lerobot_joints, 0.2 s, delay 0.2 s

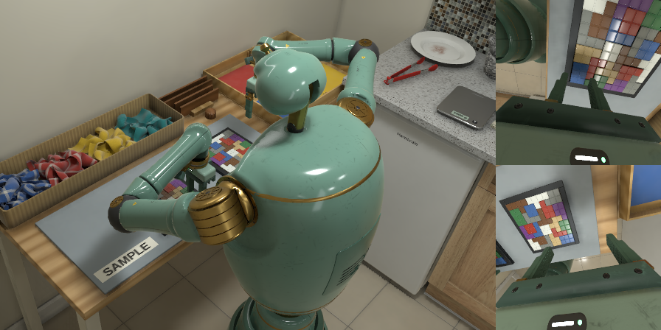R joints 112 67 -108 110 -118 100 11, 451 -349 169, 0 0 -100, 0 -100 0, 101. L joints 64 13 -74 108 108 -133 -136, 378 4 66, -1 0 -100, 100 -2 -1, 39. Torso joints 304. Base. Camera -439 812 1215, 46 -59 -67, -73 -67 9
{"right_j1.pos": 112.1, "right_j2.pos": 67.0, "right_j3.pos": -107.9, "right_j4.pos": 109.8, "right_j5.pos": -117.6, "right_j6.pos": 100.3, "right_j7.pos": 10.9, "right_grip.pos": 91, "left_j1.pos": 63.6, "left_j2.pos": 12.9, "left_j3.pos": -74.1, "left_j4.pos": 107.6, "left_j5.pos": 108.2, "left_j6.pos": -133.2, "left_j7.pos": -136.4, "left_grip.pos": 35, "t1.pos": 304.5, "forward.pos": 0.0, "left.pos": 0.0, "turn_left.pos": 0.0}

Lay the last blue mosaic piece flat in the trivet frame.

{"right_j1.pos": 112.1, "right_j2.pos": 67.0, "right_j3.pos": -107.9, "right_j4.pos": 109.8, "right_j5.pos": -117.6, "right_j6.pos": 100.3, "right_j7.pos": 11.0, "right_grip.pos": 91, "left_j1.pos": 64.5, "left_j2.pos": 15.3, "left_j3.pos": -73.9, "left_j4.pos": 109.2, "left_j5.pos": 109.3, "left_j6.pos": -132.5, "left_j7.pos": -133.7, "left_grip.pos": 72, "t1.pos": 304.4, "forward.pos": 0.2, "left.pos": 0.2, "turn_left.pos": 0.0}
